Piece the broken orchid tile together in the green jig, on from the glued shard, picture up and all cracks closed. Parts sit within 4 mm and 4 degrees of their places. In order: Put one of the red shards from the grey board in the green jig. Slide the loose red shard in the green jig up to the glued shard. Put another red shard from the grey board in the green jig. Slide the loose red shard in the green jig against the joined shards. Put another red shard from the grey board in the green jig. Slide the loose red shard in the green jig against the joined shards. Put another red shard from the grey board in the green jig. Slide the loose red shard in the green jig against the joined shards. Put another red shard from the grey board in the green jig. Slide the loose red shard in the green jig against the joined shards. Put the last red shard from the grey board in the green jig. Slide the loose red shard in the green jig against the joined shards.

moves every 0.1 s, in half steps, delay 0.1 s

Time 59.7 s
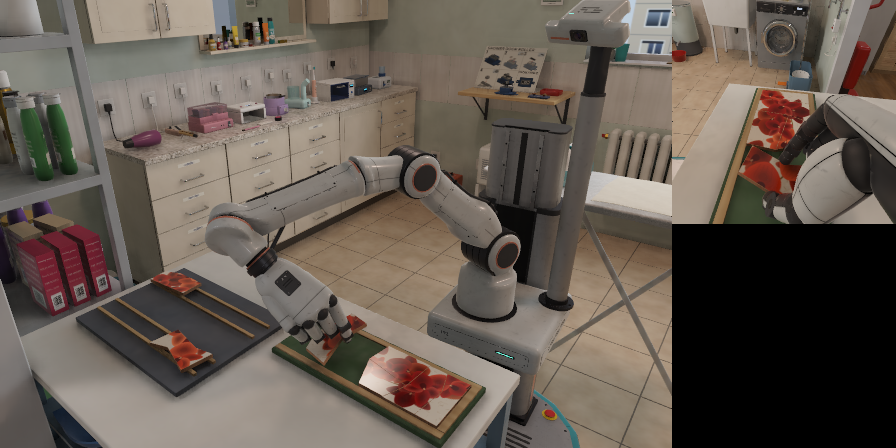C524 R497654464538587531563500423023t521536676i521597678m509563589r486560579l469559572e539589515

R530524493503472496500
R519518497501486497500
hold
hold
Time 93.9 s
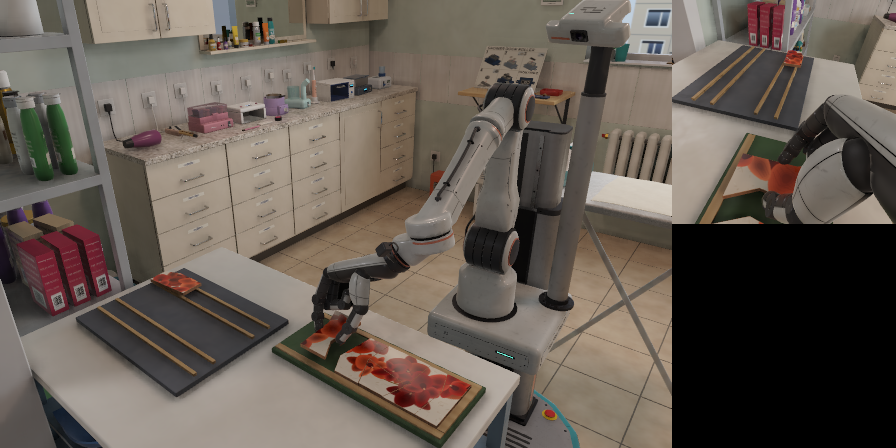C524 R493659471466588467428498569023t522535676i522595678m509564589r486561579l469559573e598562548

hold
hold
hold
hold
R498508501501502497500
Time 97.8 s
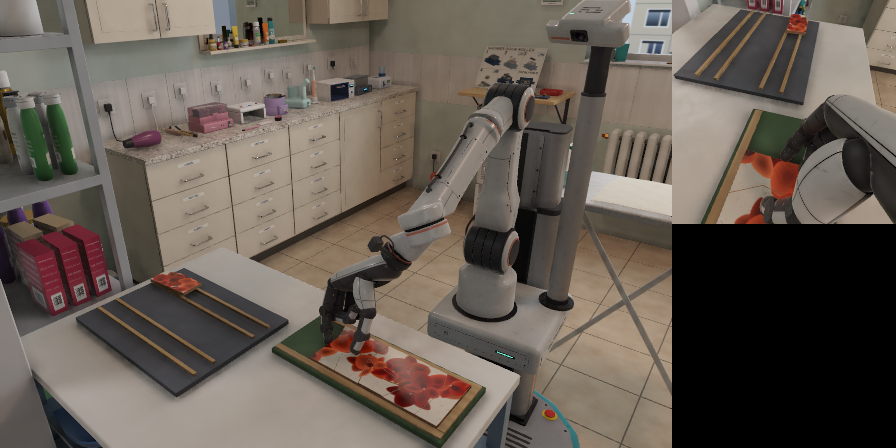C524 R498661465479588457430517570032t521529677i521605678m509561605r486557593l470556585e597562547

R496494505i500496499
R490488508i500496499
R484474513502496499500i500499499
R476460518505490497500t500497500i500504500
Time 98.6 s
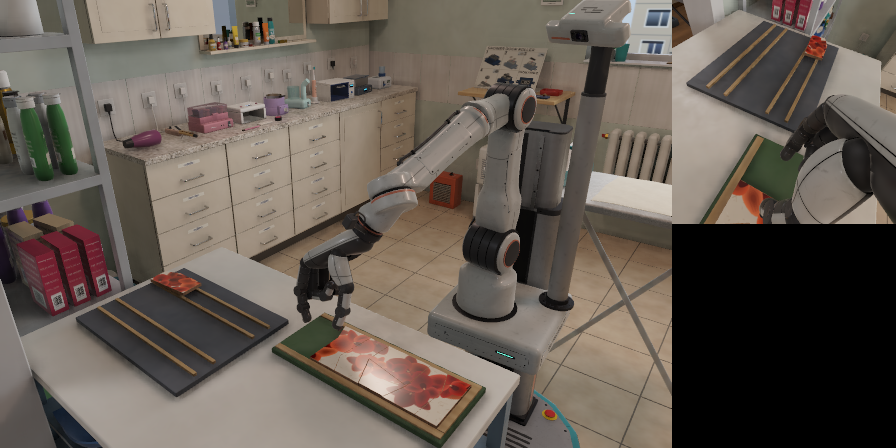C524 R486650472493593464418515556036t521527677i522607678m509561605r486557593l470556585e597562547

R410476556524456494500t500496500i500504500
R409480559525456495500t500498500i500502500
R407486555527458499500t500495500i500504500
R405488552526458502500t500498500i500501500
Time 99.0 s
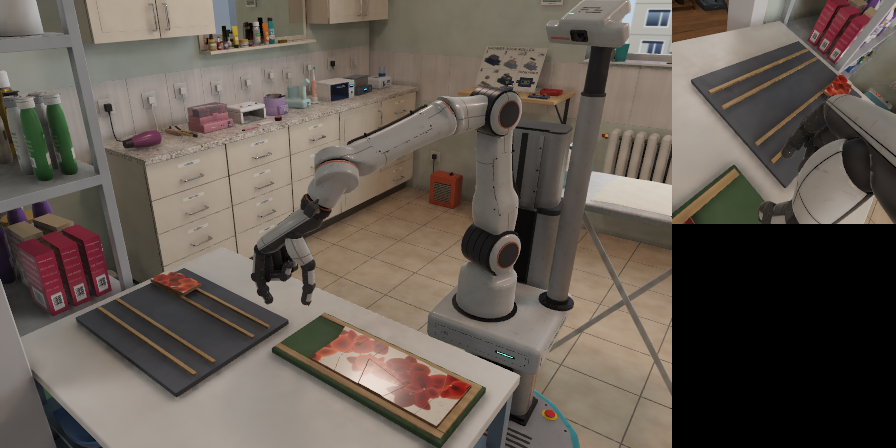C524 R467645485508598482405513527042t521523677i521611678m509561605r486557593l470556585e587562540

R409492550527458503500t500496500i500504500
R411494554526458506500t500499500i500501500
R410496556524458507500t500496500i500505500
R409496559525458509500t500499500i500501500
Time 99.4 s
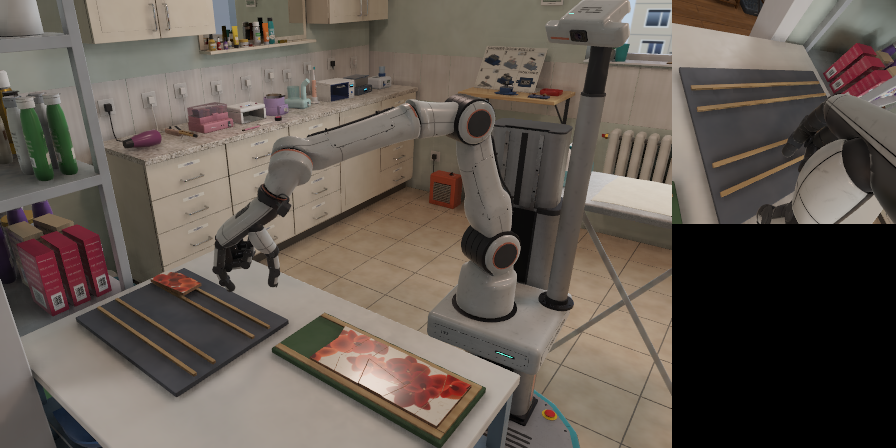C524 R446644497509599505400509497047t521519677i521614678m509561605r486557593l470556585e571566536

R411502558525460512500t500497500i500503500
R413506557524458514500
R415508558522458515500t500498500
R415508558521458518500
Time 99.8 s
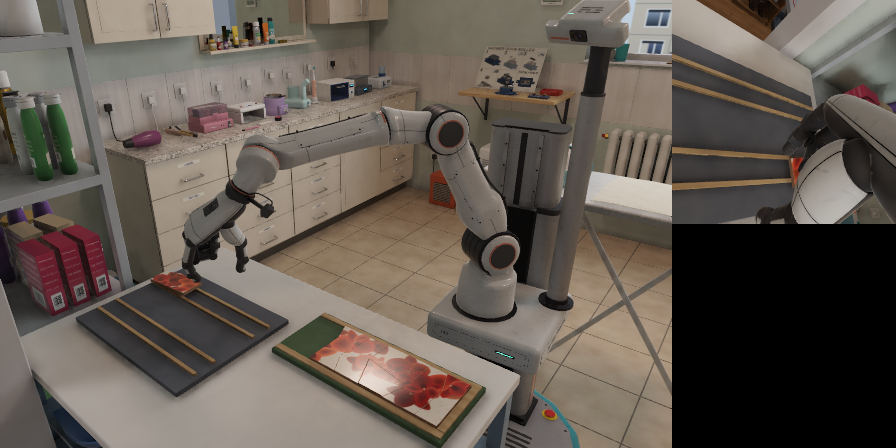C524 R425645511498597525406506466052t521516677i521617678m509561605r486557593l470556585e557571536

R413514557522458520500
R409518559520458521500
R419524556517458523500
R430530555515460524500
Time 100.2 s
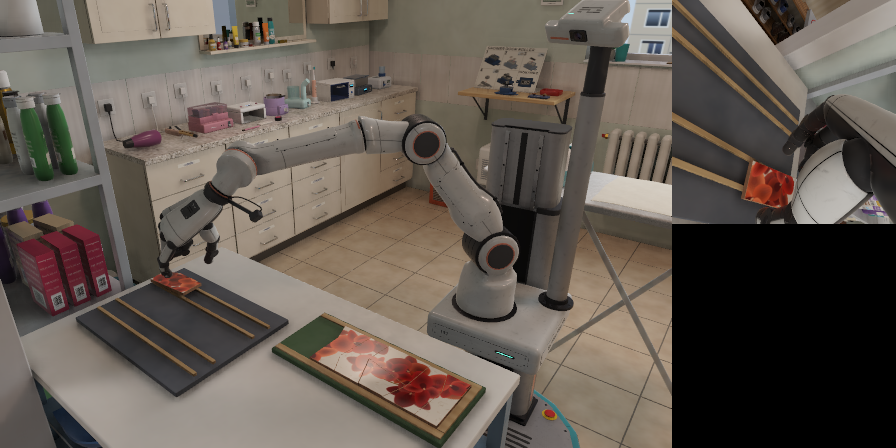C524 R404648524476590535421503439053t521516677i521617678m509561605r486557593l470556585e546577538

R450536539511470519500
R471538523507482512500
R489526508
hold
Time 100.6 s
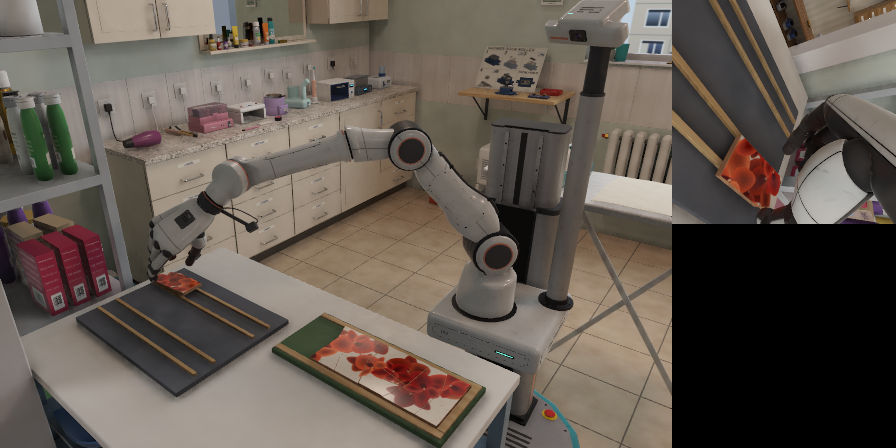C524 R393655532460584536434500425053t521516677i521617678m509561605r486557593l470556585e540582542

hold
hold
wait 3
R504498498
hold
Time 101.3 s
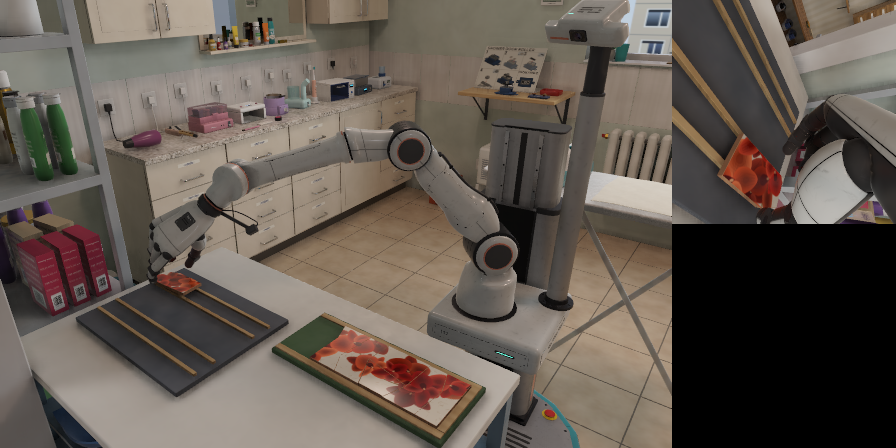C524 R393656532459584535434500425053t521516677i521617678m509561605r486557593l470556585e539582542

R504496498
hold
hold
R504514498499498503500
R504528498
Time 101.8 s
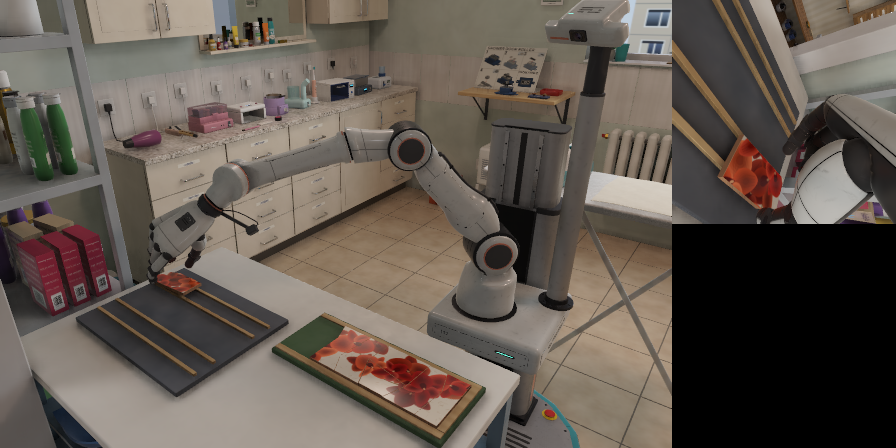C524 R393656531459584535434500425053t521516677i521617678m509561605r486557593l470556585e539582542

R504532500
R503524501t500501500i500499500
R503518501
R503510501
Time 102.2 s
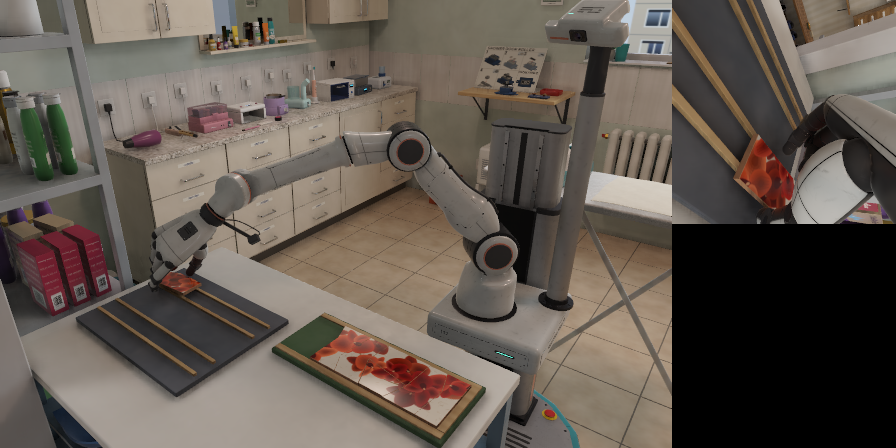C524 R393662531458584535435499424052t521516677i521617678m509561605r486557593l470556585e539582542

hold
hold
Rt502501500
Rt501505500i500494500
Rt501511500i500488500
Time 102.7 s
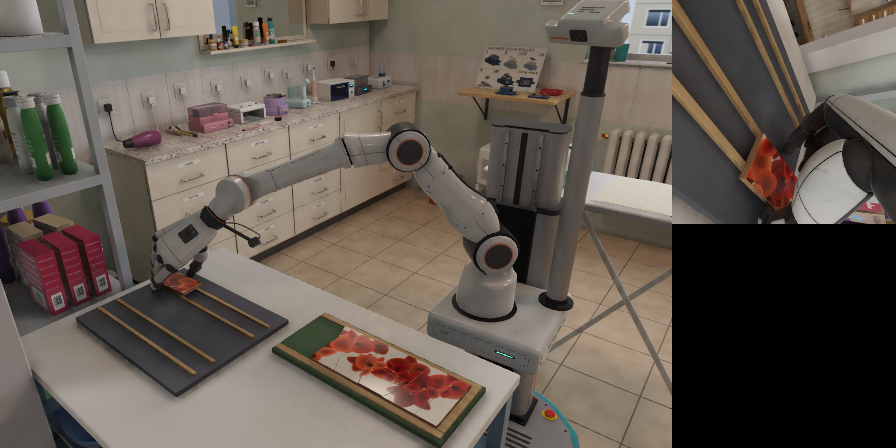C524 R394663531458584535435499424051t520517677i521616678m509561605r486557593l470556585e539583542

Rt501512500i500488500
Rt502505500i501489500
Rt502505499i501495499m500500499r499500499l501500498
Rt503514498i502488498m500500496r499500496l501500496
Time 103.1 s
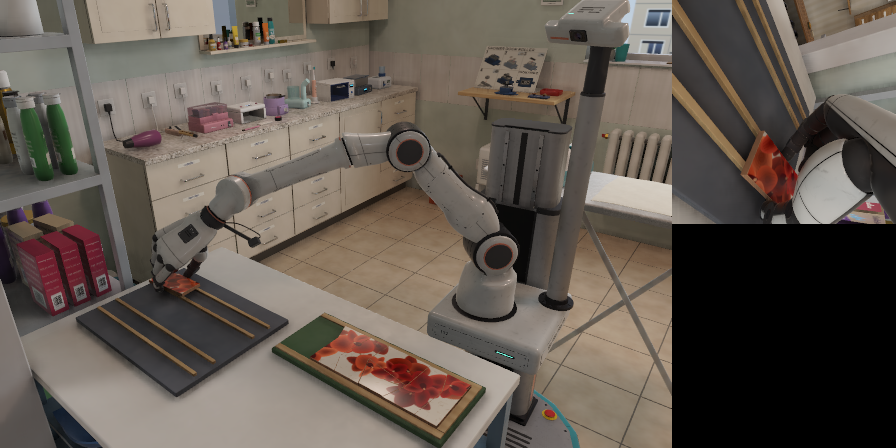C524 R393663531458584535435499424037t520525677i521604678m509561605r486557593l470556585e539582542

Rt503522496i503481496m500500495r500500496
R503498501m500500495r500500496l501501496
R503490501t503525496i503476495m500500496r500500496l501501496
R511480496t502524496i502475495m500500496r500501496
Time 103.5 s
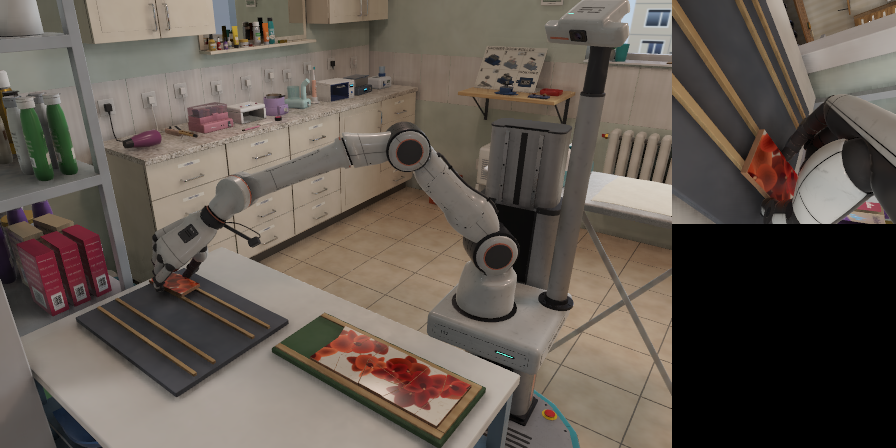C524 R393663531458584535435499424033t521528676i522603677m509561599r486557588l470557580e539582542

R525466487m500500496r500501496l500501497
R538462474500506500500m500500496r500501496l500501497
R548470467499516498500m501500496r500501496l500501497
R556478460499524498500m501501496l500501497
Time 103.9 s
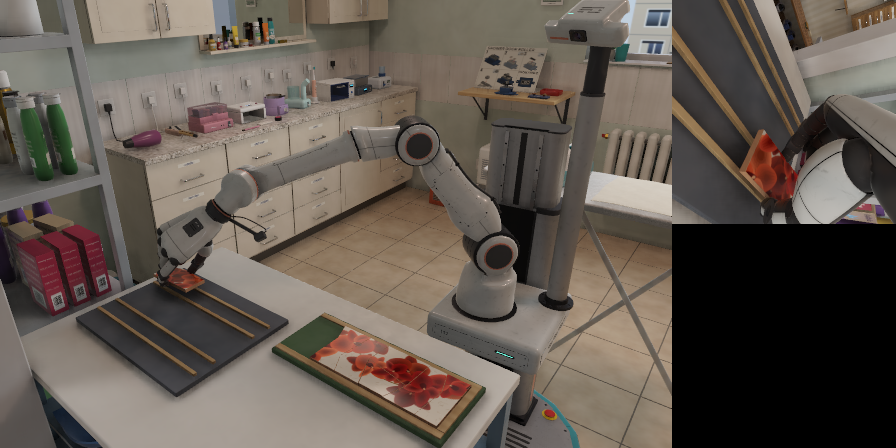C524 R399657528459584536432498427033t521528676i521603678m509561593r486558583l470558575e543579541

R557480462501528497500t501524495m500501497r499502498
R555480463501528497500
R553482464499528498500m500502499r499502499l500501499
R559486458499534498500
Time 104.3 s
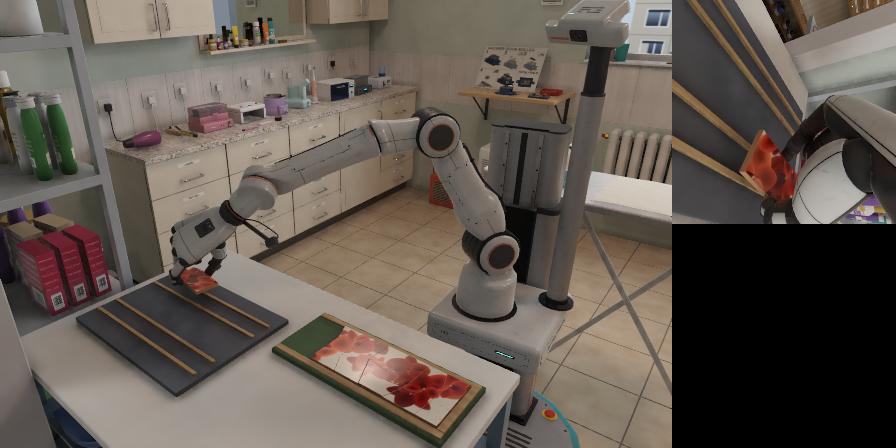C524 R411654520468585542419499441034t521528676i521603678m509563590r486559581l469559573e553573537

R571488454499540498500r500502499
R578490450501542497500
R583492448499546498500
R585496447498550496500
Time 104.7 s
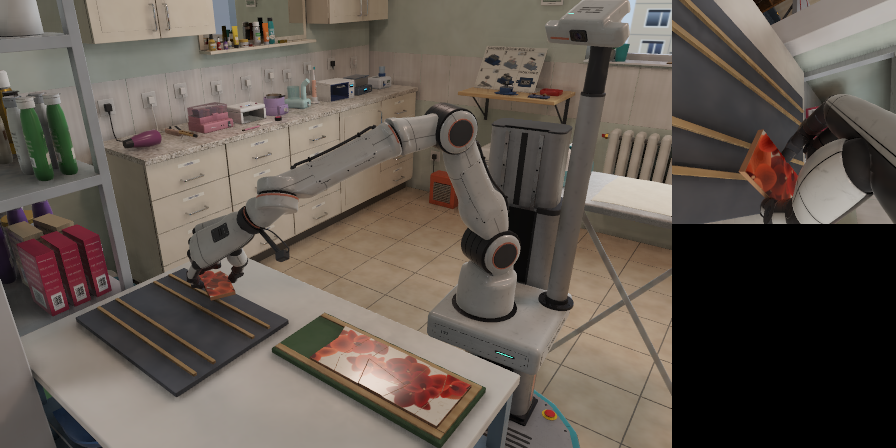C524 R428652510482586548405498467035t521528676i521603678m509564589r486561580l469560572e561570533

R585498447498550496500
R586500448500550496500
R586500448501550497500
R585498447499550498500
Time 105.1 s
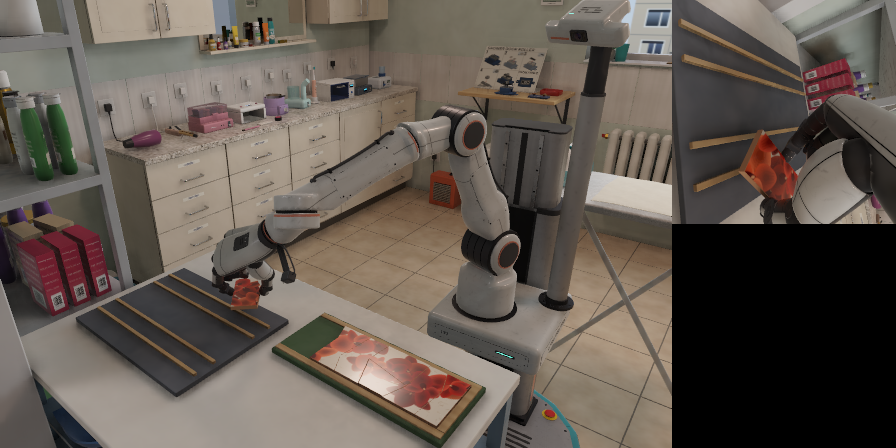C524 R447652499501588548400498504035t521528676i521603678m509564589r486561580l469560572e564570526

R582500446498550496500
R575502450498548496500
R573510451498550496500
R571514454498550496500
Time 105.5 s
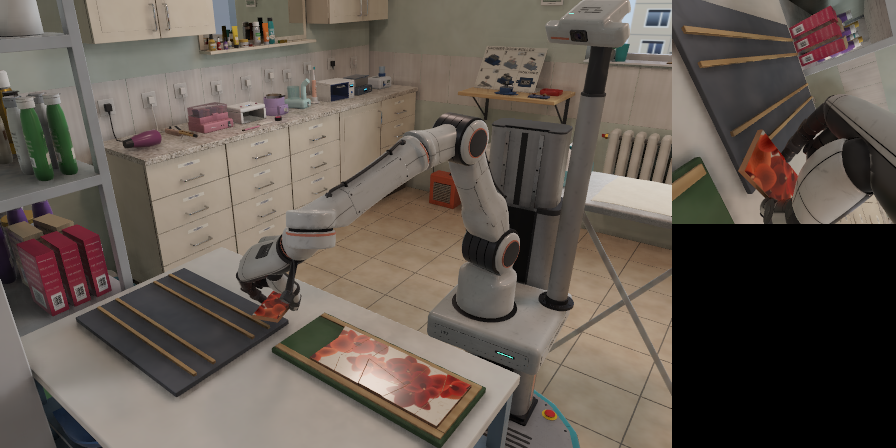C524 R465653487516589542408498540035t521528676i521603678m509564589r486561580l469560572e563572519

R564516458498548496500
R552516469500540496500t500524495
R540522478500530496500
R526520486499520498500
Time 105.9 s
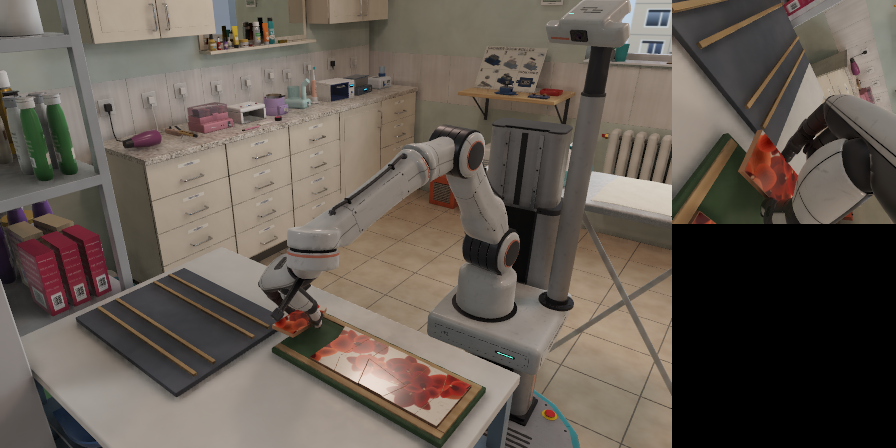C524 R478657479529590533426499567034t520528676i521603678m509564589r486561580l469560572e560577511

R512510493
hold
R501500502501500497500
hold
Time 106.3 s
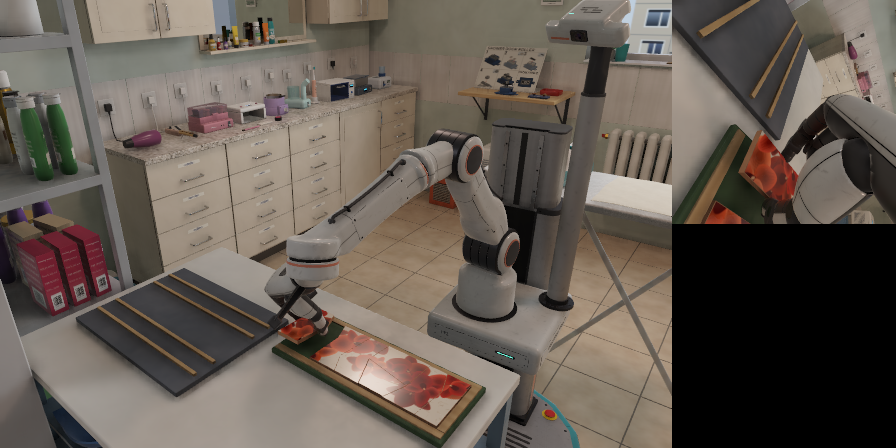C524 R480659477531590531430499571034t520528676i521603678m509564589r486561580l469560572e559578509

R501498502
hold
hold
R500498504
hold
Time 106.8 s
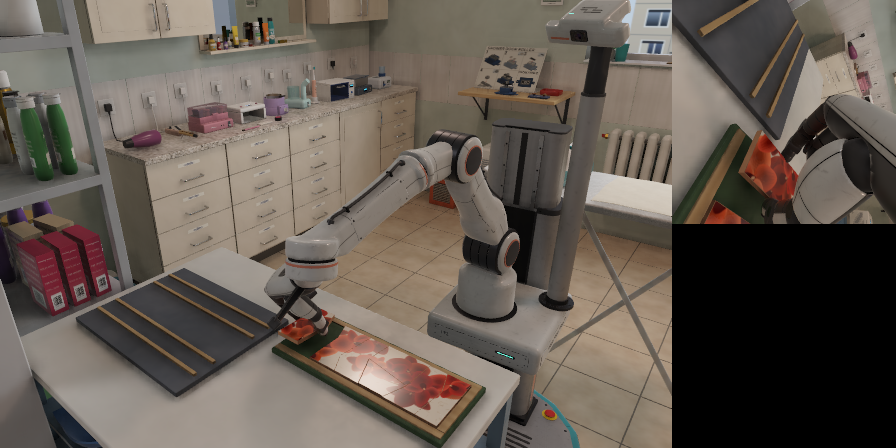C524 R480659477532589532430500571034t520528676i521603678m509564589r486561580l469560572e559579509

hold
hold
R504504503497500506500
R505512504494500510500
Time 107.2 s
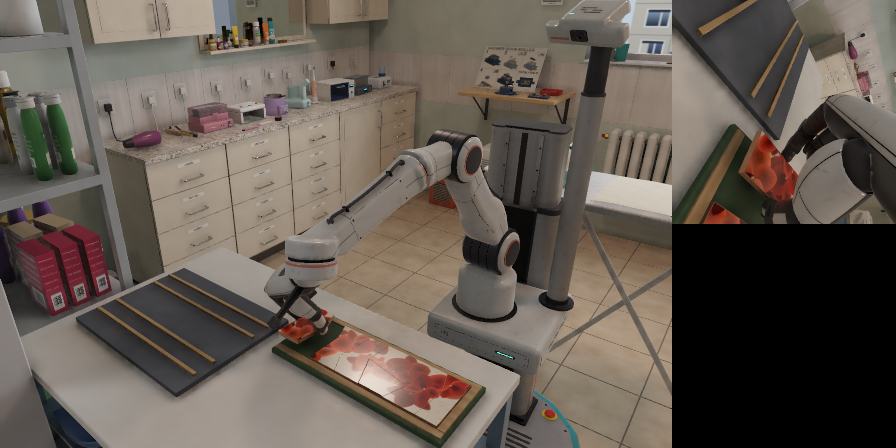C524 R480659478532589532430500571034t520528676i521603678m509564589r486561580l469560572e559579509

R506514503495498507500
R504512503
R506506506
R507498508
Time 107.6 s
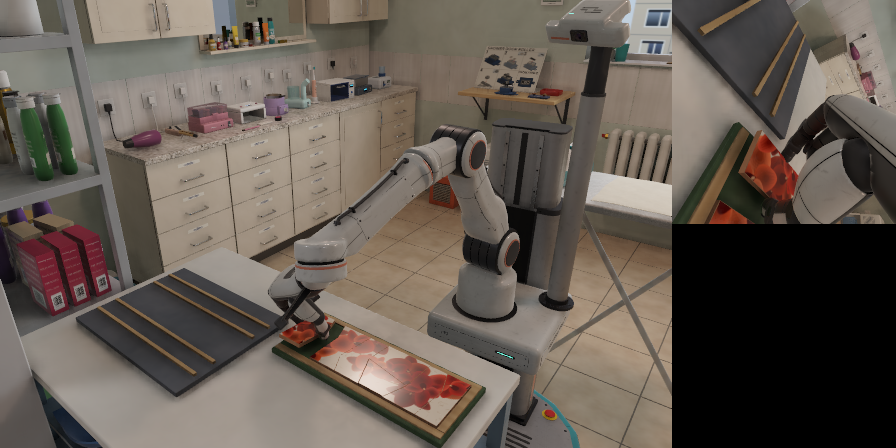C524 R481662478527592529429499571034t520528676i521603678m509564589r486561580l469560572e561576511

R506496506
R504500503t501518497i503481496
Rt500506499i501494499
Rt499500500i499500500
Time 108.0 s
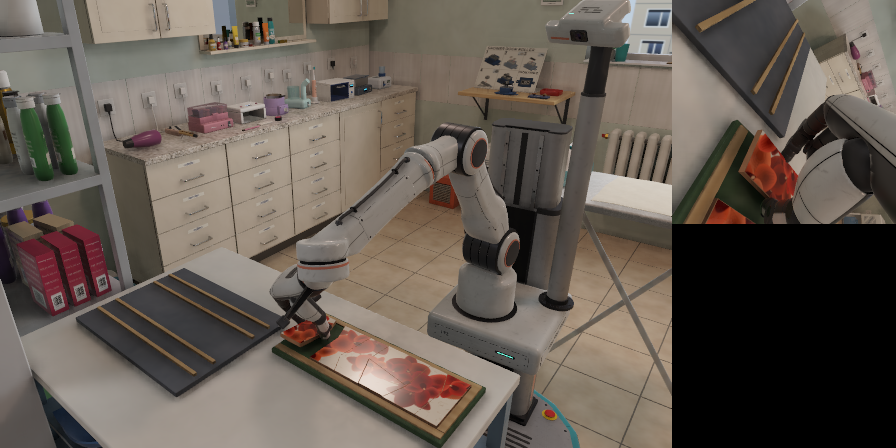C524 R481663479527592529429498571035t520528676i521603678m509564589r486561580l469560572e562576511

Rt499499500i499501500
Rt499498500i499501500
R501498502t499498500i500502500
Rt501495500i501506500m500498506r500497504l501497503
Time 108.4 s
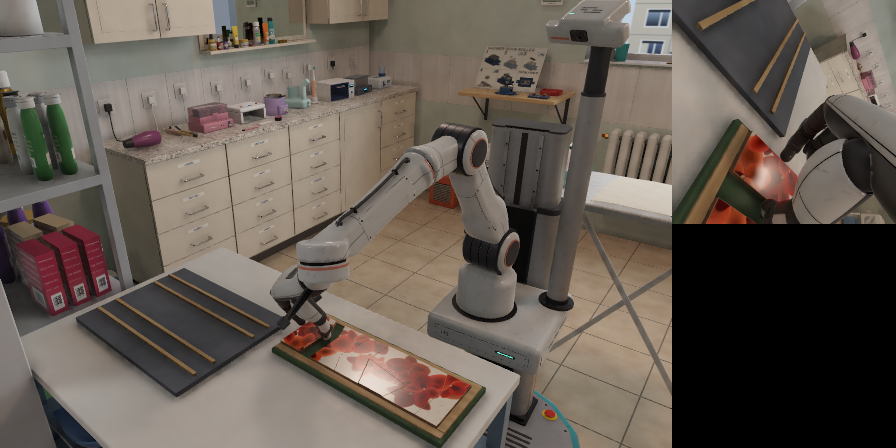C524 R482663479527592529429499571037t520526676i521605678m509564589r486561580l469560572e562576512

Rm500497510r500496505l500498504
Rm500498511r500498509l501497508
Ri500501500m499500508r500499507l501499505
Rt501500500m499501505r500500506
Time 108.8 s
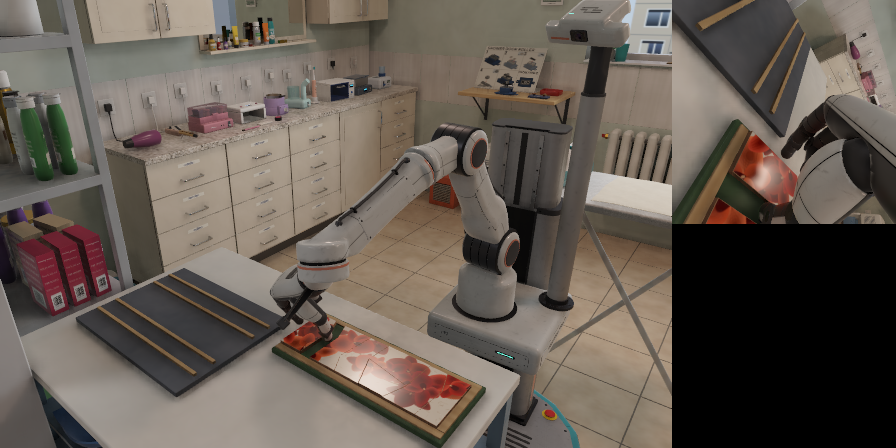C524 R482663479527592529429499571043t521522676i522611678m509561599r486558586l469557578e562576511

Rm500500503l500500502
R501498502497500499500m500500502r500500503l500500502
R500492504492500493500l500500502
R498486505486502487500l501500502
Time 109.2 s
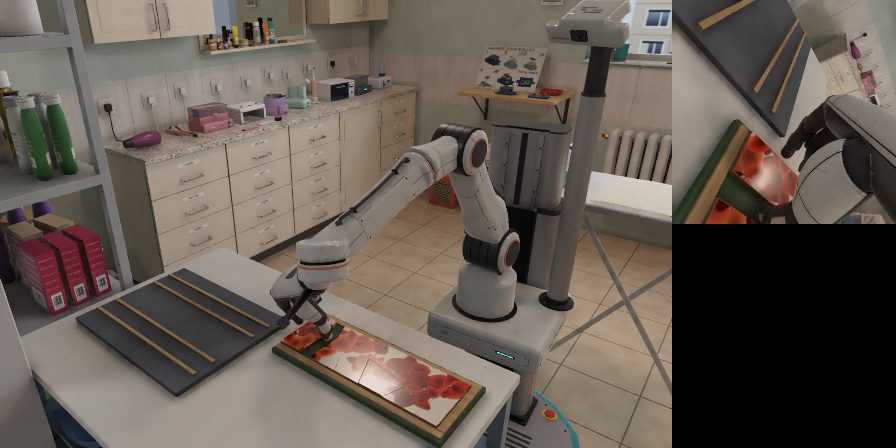C524 R482663479527592528429499571043t521521676i522611678m509562605r486557592l469556582e562576512

R499488503486502487500r500500501
R503494501489500488500l501499502
R513494491
R524494485497500499500
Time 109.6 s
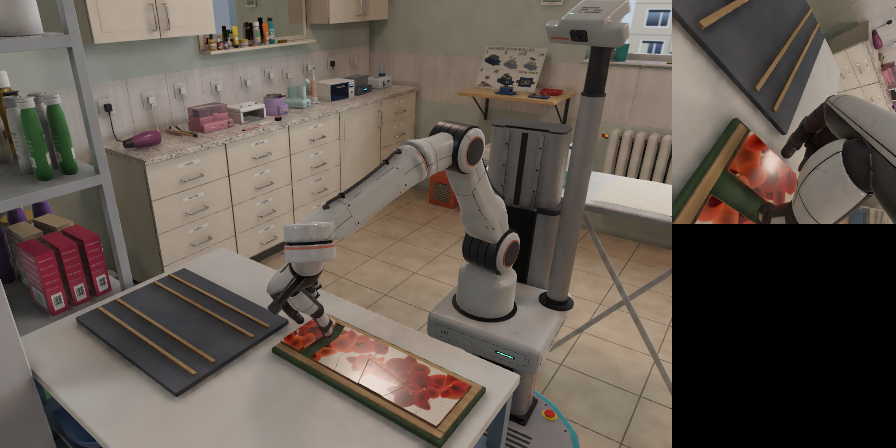C524 R482661479536591520430512571044t521522676i522611678m509562605r486557594l470556584e560575514

R530496479
R530498479
R523498483
R515498490
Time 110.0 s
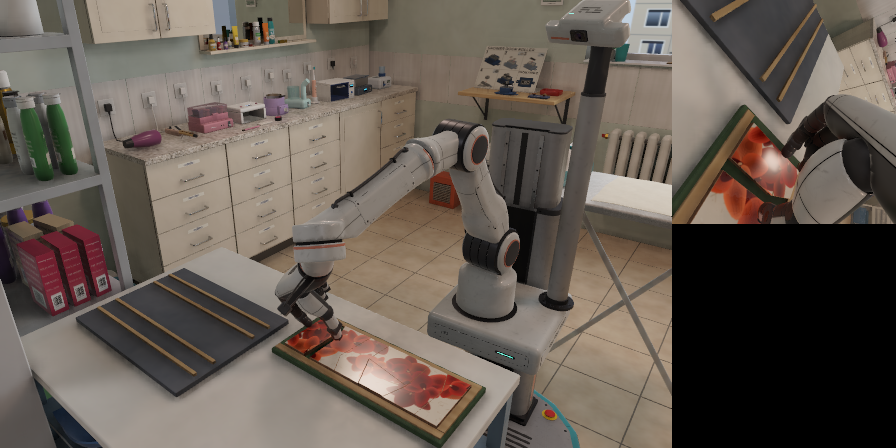C524 R487660474536591519430513570044t521522676i521612678m509562605r486557594l470555585e563574514

R509500495i500498500
hold
hold
R497494506
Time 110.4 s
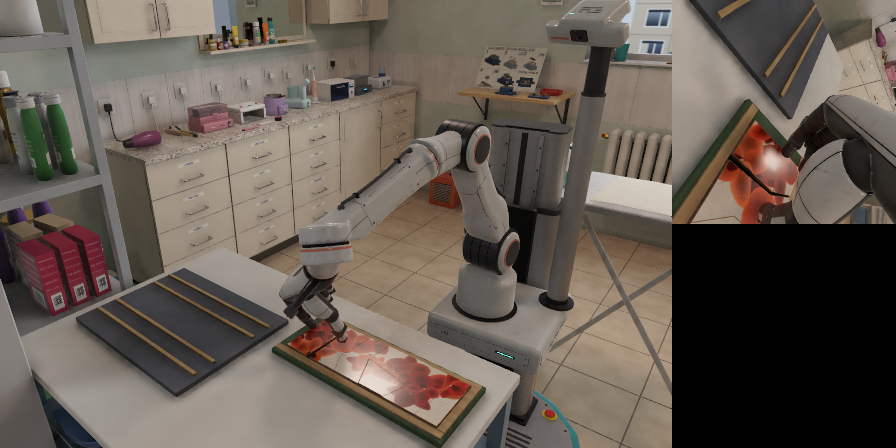C524 R489660473536591519430513570044t521521676i521613678m509562605r486557594l470555585e564574513

R491484509t500503500i501499500
R489466508496498497500t500506500i500501500
R488456507495494496500t500508500
R476482511494488494500t500501500i500499500
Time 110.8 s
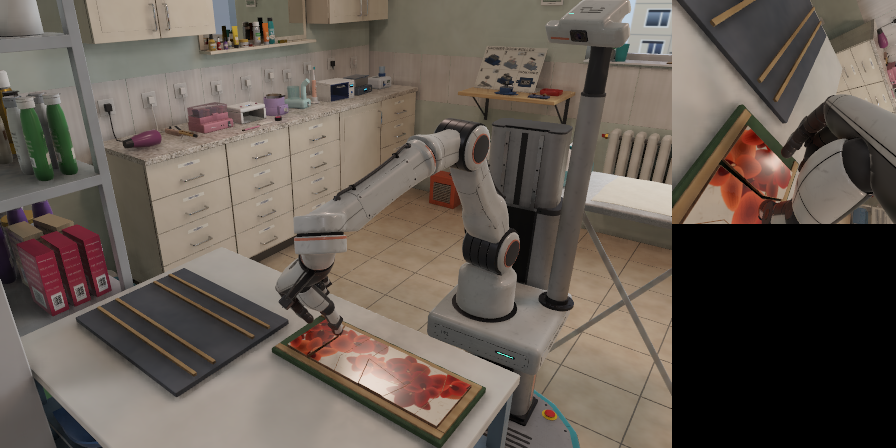C524 R487655474537591518429515569040t522526677i521612678m509562605r486557594l470555585e563574514

R467518514494486494500t500505499i501491499m500500499r500500498l500501499
R477532513495492496500t500501500i500498500m500500501r499500500l500501500
R494526506t500504500i500496500m500500501r500500501
R504516503t500503501i500497501r500500501l500500501
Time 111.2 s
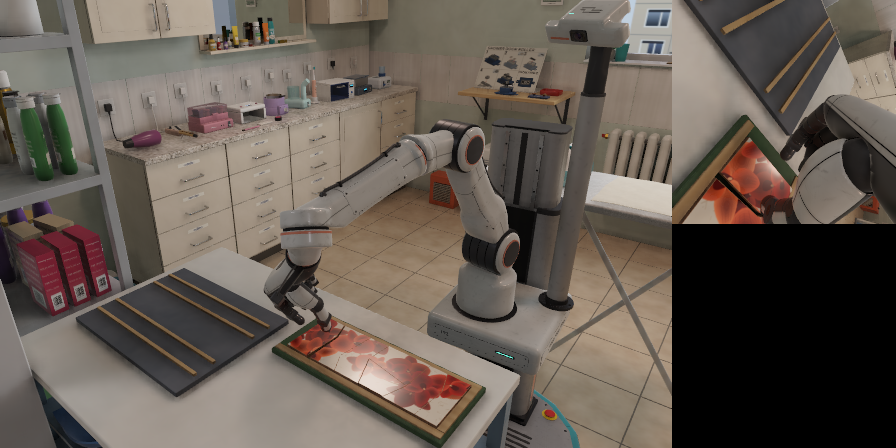C524 R482658476540590518425520563034t522530676i522608678m509562605r486557593l470556584e561575515

R504510500i500496500
R501504502t500502500i500495500
Rt500504499i500495499m500500499r500500499l501500499
Rt501514497i501486497m500500496r500500496l501500497
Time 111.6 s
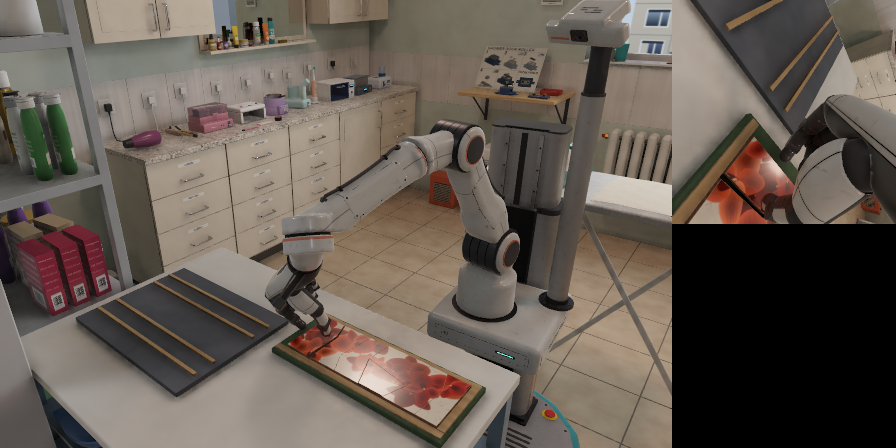C524 R482660476539590518425520563027t521533677i522602678m509562606r486557594l469556585e561575515

Rt500499500i499500500m500501500r500500499l501500500
Rt500505499i500495499m500500499r500500499l500500499
R503502501t499493501i499504501m500500502r500500502l500500502
R504502500
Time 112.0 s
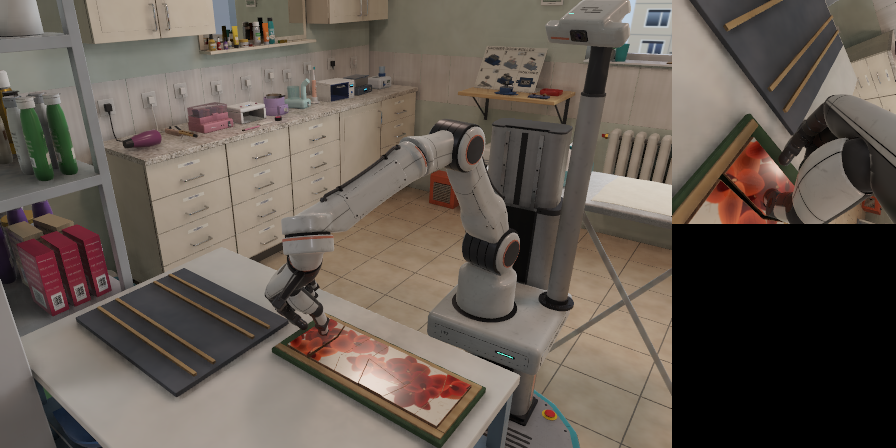C524 R482660476539590518425520563018t522540675i522596677m509562604r486557592l470556583e561575515

R509502495i499503501m500500502
R513500491
R513500491
R511500494
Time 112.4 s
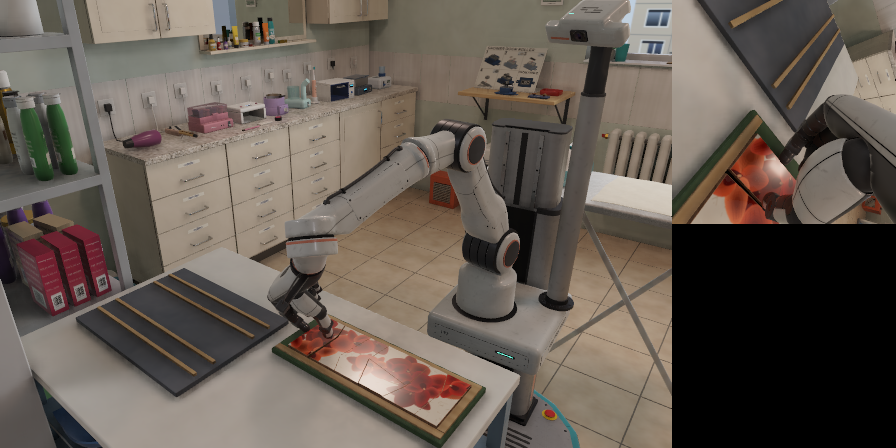C524 R484661474539590518425520563025t521534676i521600678m509561605r486557594l470556585e561575514

R507500496
R506500499
Ri500497500
R504500500
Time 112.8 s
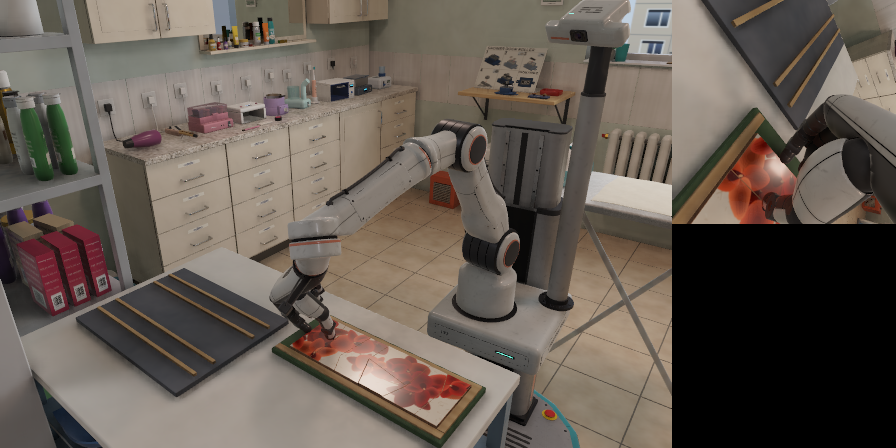C524 R485661473539590518425519563026t521534676i521602678m509562605r486557594l470556585e562574514

Ri500496500
hold
Ri501495499
R500496504i501494499
R495488507t501497500i501496499
R498470508
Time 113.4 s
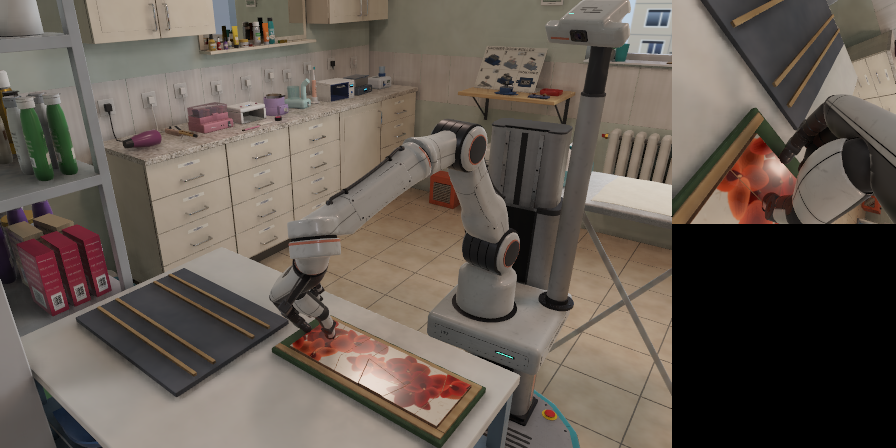C524 R485660474539590518425520563026t521534676i522600678m509562605r486557594l470556585e562574514

R507456512500498500500t500497500i500503500
R522442527504494500500t499493500i499510500
R535438543510490501500t500498500i499505500
R543440554514488501500t500494500i499507500
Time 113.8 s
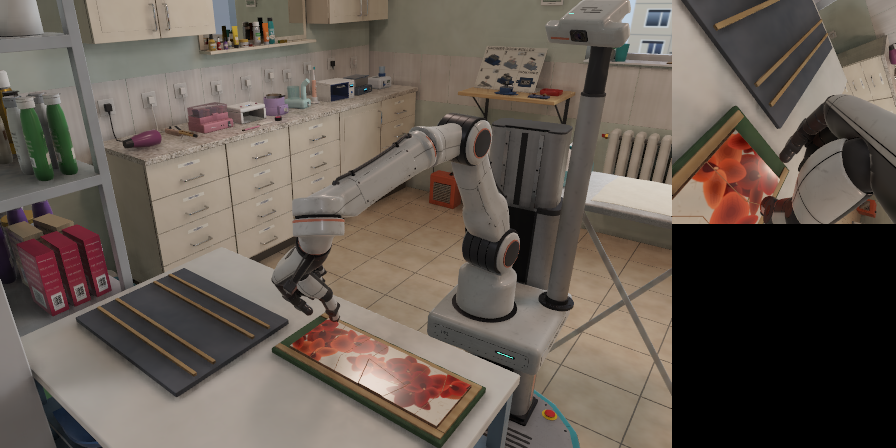C524 R487650478538590521423518561035t521527676i522605678m509562606r486557594l470556585e565572517

R550446562517486502500t500497500i500503500
R552454565520482503500t500492500i500508500
R554460569520482503500t500488500i500511500
R554468566520484503500t500485500i500515500
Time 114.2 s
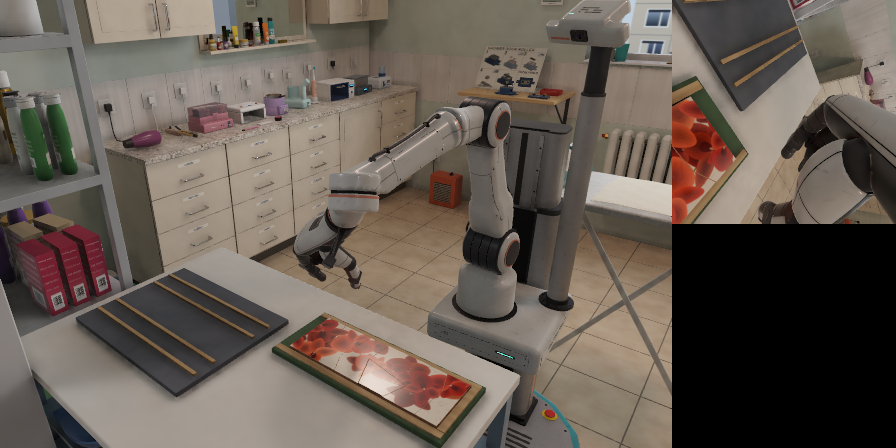C524 R497639492532588536416509553045t521521676i521612678m509562606r486557594l470556585e577565527

R554476561520484503500t500483500i500516500
R546484550517486502500t500483500i500516500
R533488539513492502500t500488500i500511500
R518494520
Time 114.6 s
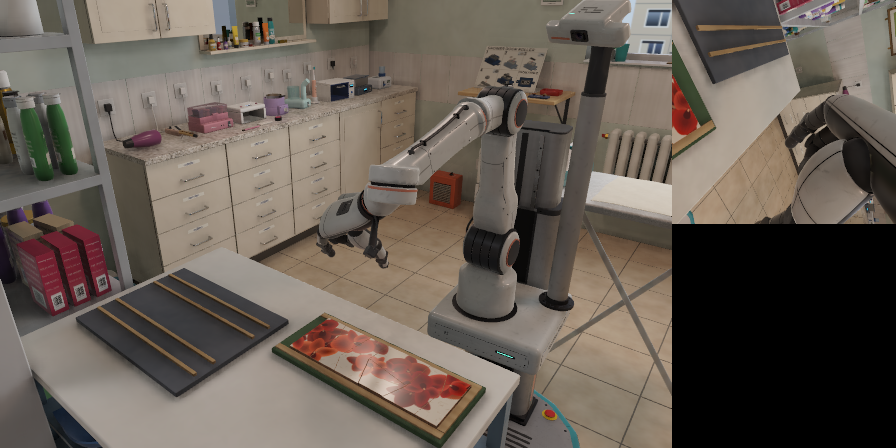C524 R508634505524584549410500544078t521499676i521634678m509562606r486557594l470556585e590562539

hold
hold
R499500503
hold
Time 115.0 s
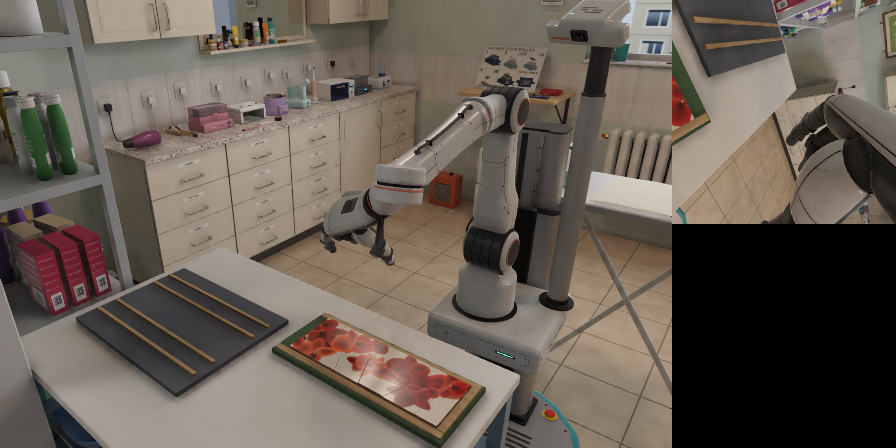C524 R509634507524583551410499544082t521496676i521637678m509562606r486557594l470556585e592562541

hold
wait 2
R500500500500498500500
hold
hold
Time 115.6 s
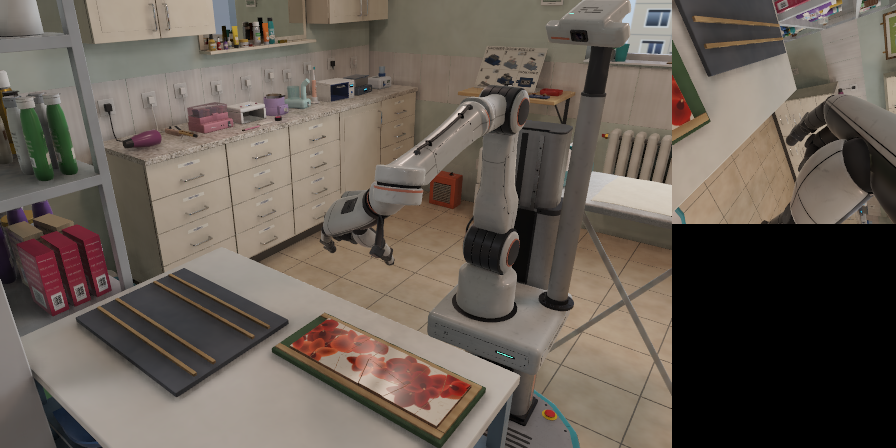C524 R509634507524583551410499543082t521496676i521637678m509562606r486557594l470556585e592562541

hold
hold
hold
hold
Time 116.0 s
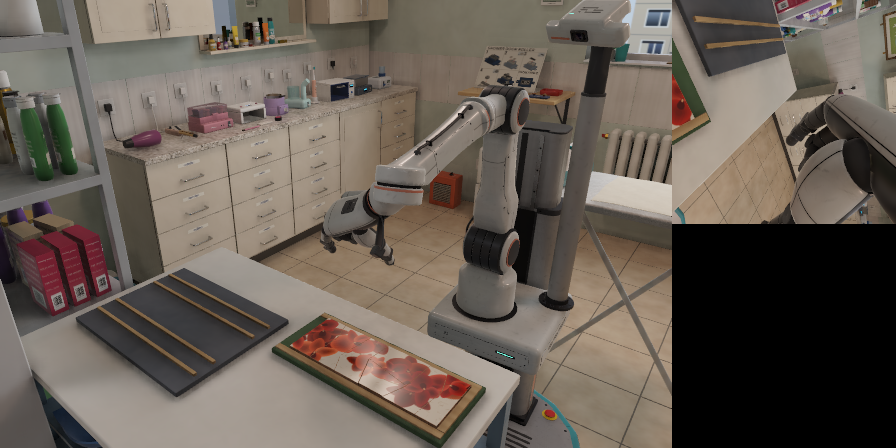C524 R509634507524583551410499543082t521496676i521637678m509562606r486557594l470556585e592562541

hold
hold
hold
hold
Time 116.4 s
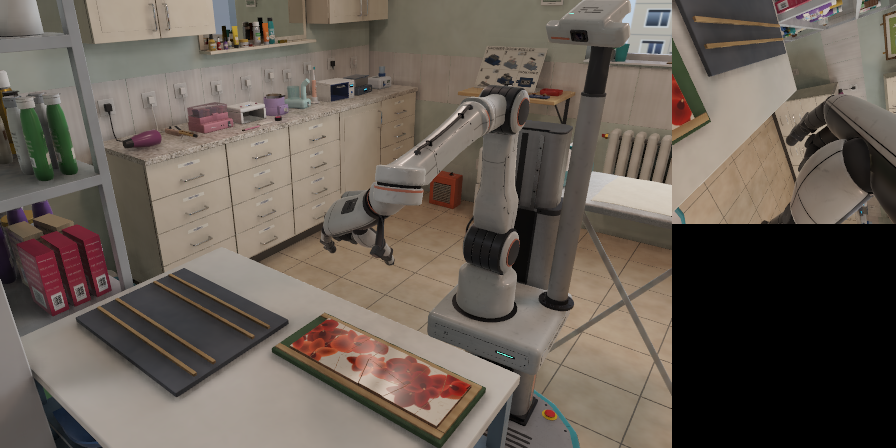C524 R509634507524583551410499543082t521496676i521637678m509562606r486557594l470556585e592562541

done
